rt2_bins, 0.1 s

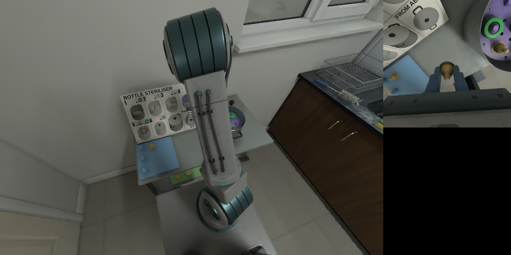R 466 -60 201, 0 1 -100, -46 -89 0, 23. Base. Head -18 52. Camera -5 127 781, 58 -19 -79, -31 -95 0

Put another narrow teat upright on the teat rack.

0 132 110 133 128 128 128 229 128 128 128 128 128
